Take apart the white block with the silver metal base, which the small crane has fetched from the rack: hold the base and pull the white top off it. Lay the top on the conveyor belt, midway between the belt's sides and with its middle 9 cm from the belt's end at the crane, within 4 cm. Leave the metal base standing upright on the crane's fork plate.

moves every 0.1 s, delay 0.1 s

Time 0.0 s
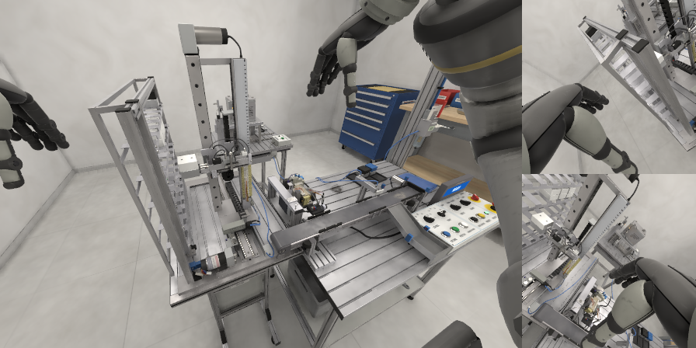C533 R530518333501600502462499592081t513490603i518589604m503589605r489590602l476588586e593530311 L430530300501600500538500408081t513510603i518411604m503411605r489410602l476412586e381528245 E477533

hold
E507490
E522466
E541438
E551421
E548427
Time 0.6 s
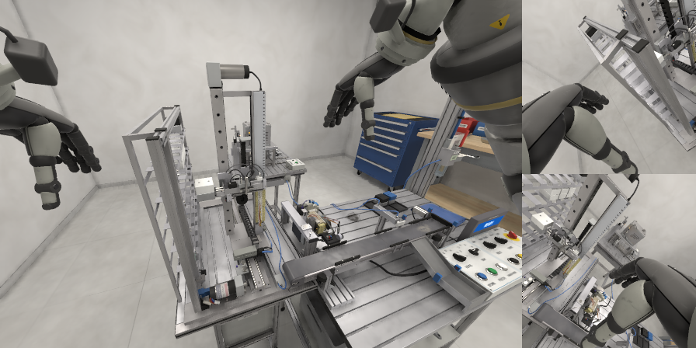C521 R544523328501600501475499597081t513490603i518589604m503589605r489590602l476588586e604535297 L440534308501600500525500403081t513510603i518411604m503411605r489410602l476412586e385533261 E485521

E531452
hold
hold
hold
hold
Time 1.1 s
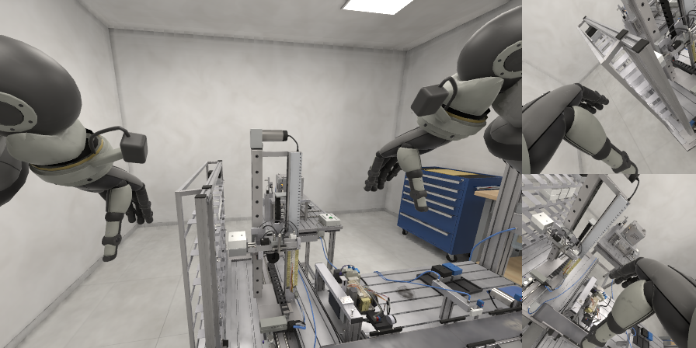C512 R555527322502600501485499599081t513490603i518589604m503589605r489590602l476588586e611539286 L450538315501600500515500401081t513510603i518411604m503411605r489410602l476412586e390537273 E491512

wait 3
Rr500498500
Ri501500500m501500500r500479500l501492504
Ri502500500r501454487l503466504
Rm502500500r502451465l506448486
Rr502469455l505457463
Rr501491471l502481464
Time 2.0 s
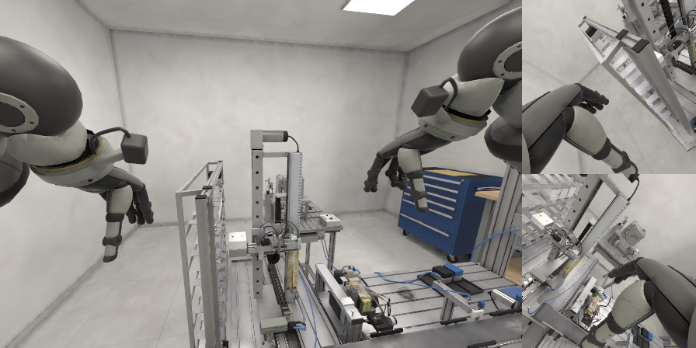C512 R555527322502600501485499599081t513490603i520589604m505589605r491535569l482534572e611539286 L450538315501600500515500401081t513510603i518411604m503411605r489410602l476412586e390537273 E491512

Rr500499488l500499480
Rr500500496l500500495
Rr500500498l501500498
Rr500500498 Li499500500m500507500r500502500
Rr500500499l500501498 Li497500500m500525495r500521501l501508504
Rl500500499 Li496500500m501544478r501546487l503534504
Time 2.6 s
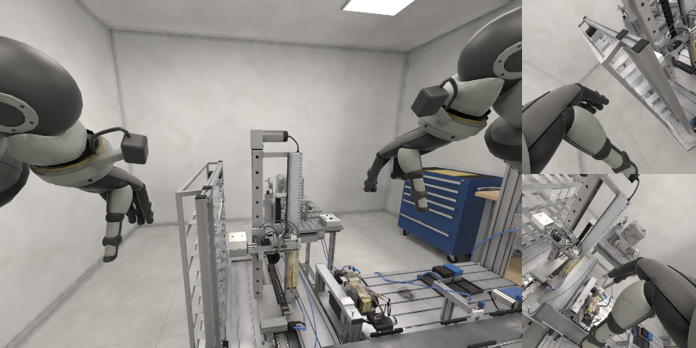C512 R555527322502600501485499599081t513489603i520589604m505589605r491534556l482532552e611539286 L450538315501600500515500401081t513510603i517411604m503415605r489412602l476412586e390537273 E491512

Rl500500499 Li496500500m502542461r502549465l506552486
Lm501524465r502531455l505542464
Lm501508481l503519464
Lm500501494l500502481
Lm500501498r500500496l500500495
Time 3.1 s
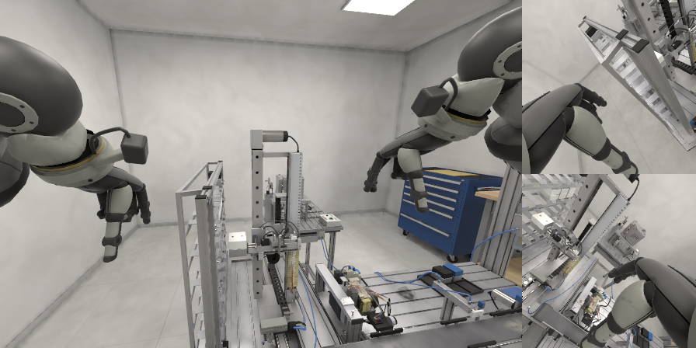C512 R555527322502600501485499599081t513489603i520589604m505589605r491534555l482533551e611539286 L450538315501600500515500401061t513511603i513411604m505463564r492466558l482468555e390537273 E491512

Rt500502501i500495501m500498500 Lt500498501i500506502l500500496
R499500500t500505501i500492501m500494500 L502501499t500495501i500509501
R498500500t500508501m500491500e502496498 L503502499t500492501e498495497
R496501501t500507501i500495500m500495500 L505504498501500499500t500490501i500504500
R495501502t500505500m500495500e501496498 L507505497t500490500i500504500e498495496
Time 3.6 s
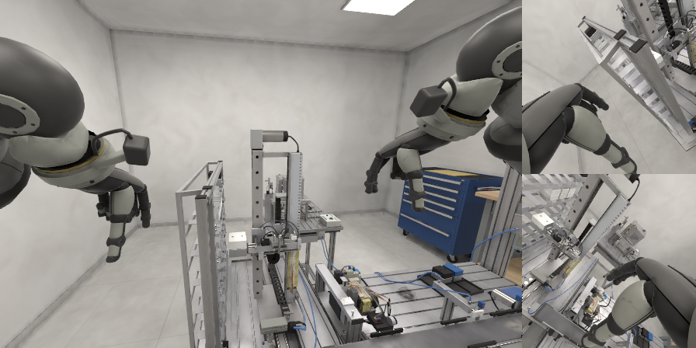C512 R555527322502600501485499599073t513496604i520581605m505582605r491534555l482533551e611537285 L450539314501600500515500401050t513505604i513420605m505464563r492466555l482468550e389536272 E491512

R494502503500499501500t500506501i500497500l500500499 L509507496501500499500t500498501i500508501m500500499e498492496
R493501502t500520501i500490501m500490500r500500498l500500498e500496499 L511509494501500499500t500485501i501523499m500500498r500500498l501500498e497491495
R491502503500499500500t500503500i500498500m500498500r501500500l501500500 L514511493501500498500t500502499i500500499m500499500r500500501l501500500e498492496
R489501505500498500500t500495499i500503500m500502500r500500501e497494502 L515511493502500498500i500493499m500500501r500500501e500490497
R488502506500498501500m500504500l500500501 L517512493502501498500t500507498m500500501l500500501e501490499
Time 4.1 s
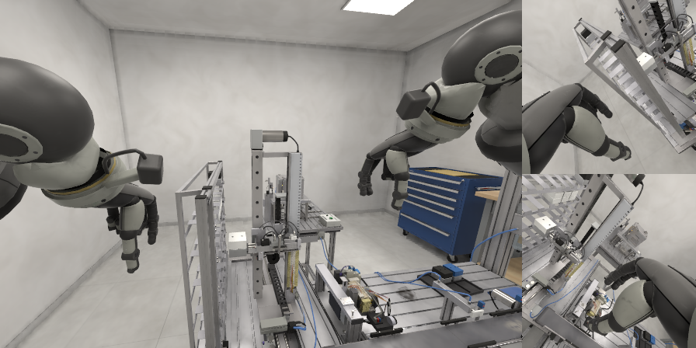C512 R550528324501600501484499599054t513508606i520574606m505576605r492534555l482533550e610535286 L457544312504600503515502401034t513494606i513432605m505463562r492466555l483468550e389531271 E491512

R487501507e496495504 L518512494502501497500t500499500i500503500e503490500
R487502507500499501500e497492502 L519513495503500497500t500499500i500499500e504491501
R487502505500498501500e498491501 L519515495503499497500t500499500e506492504
R487502504500498501500e497492502 L520516496503498496500
R486502506 L520516499504498495500
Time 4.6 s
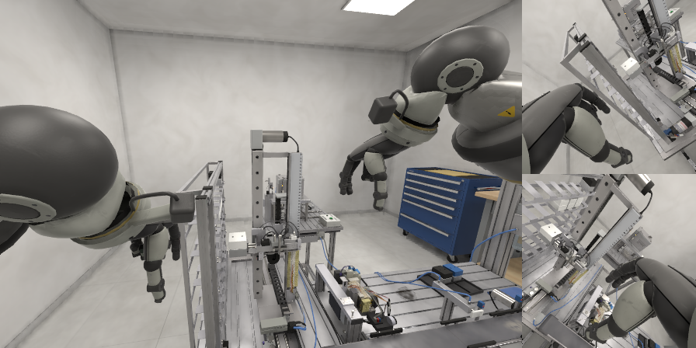C512 R543529327499600501481499598066t513500605i520578606m505578605r492534556l482533550e608531288 L467551309509599508515506401040t513497605i513425605m505463563r492466556l482468550e392527273 E491512

R486502507500499501500 L519514501504497495500
R486502505500498501500 L519511501505497494500
R486503504500498501500 L521510503505496494500e514503512
R485503506500498501500 L520511506505495493500
R485503508 L519511508505494492500
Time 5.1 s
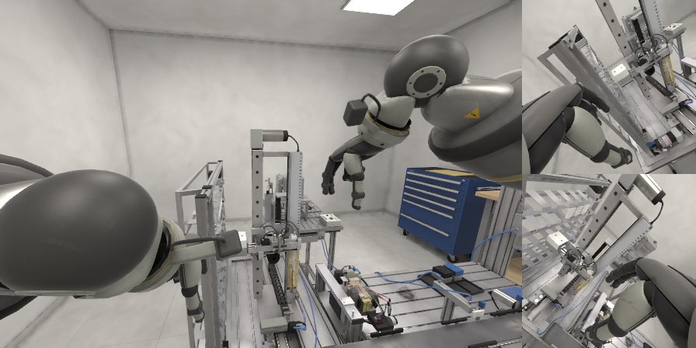C512 R535530331498600501478499597066t513500605i520579606m505578605r492534556l482533550e604530292 L478558310518597517523513403040t513497605i513425605m505463563r492466556l482468550e399530280 E491512

R485504509500499501500 L517510509505494492500
R485504509500498501500 L516508510506494492500
R486504507501498501500 L516507509506493491500
R487504506 L515507509506493490500
R487505507500499501500 L513508511506493490500
